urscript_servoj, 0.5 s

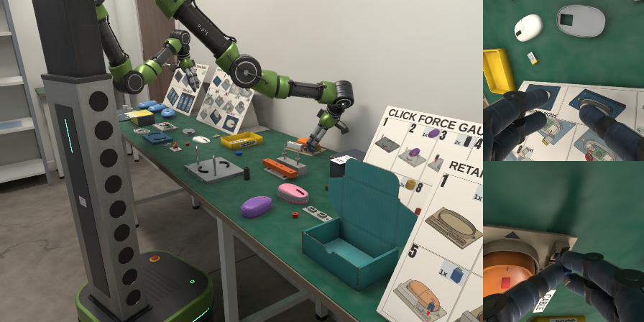R joints 43 35 44 42 -86 126, 510 -495 41, -27 44 -86, -94 -30 14, 0, tips 0 -8 145, 12 7 147, -12 8 147. L joints 1 14 110 -6 -109 -121, 530 175 204, -8 -48 -87, 48 75 -46, 28, tips 0 23 145, 12 -22 146, -12 -22 146. Torso joints 687. Base. Camera -686 -1239 505, 69 64 -35, 67 -74 -5
servoj([0.7521, 0.6110, 0.7762, 0.7283, -1.5019, 2.2055]) # right
rq_move(255) # right
set_thumb([0.000, -0.008, 0.145]) # right
set_index([0.012, 0.007, 0.147]) # right
set_middle([-0.012, 0.008, 0.147]) # right
servoj([0.0239, 0.2404, 1.9178, -0.1128, -1.9053, -2.1067]) # left
rq_move(199) # left
set_thumb([0.000, 0.023, 0.145]) # left
set_index([0.012, -0.022, 0.146]) # left
set_middle([-0.012, -0.022, 0.146]) # left
set_torso([0.687])
set_base([0.000, 0.000, 0.0000])

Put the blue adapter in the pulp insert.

servoj([0.7529, 0.6301, 0.7132, 0.7307, -1.4692, 2.1752]) # right
set_thumb([0.000, -0.004, 0.143]) # right
set_index([0.012, 0.005, 0.146]) # right
set_middle([-0.012, 0.003, 0.145]) # right
set_index([0.012, -0.022, 0.147]) # left
set_middle([-0.012, -0.022, 0.147]) # left
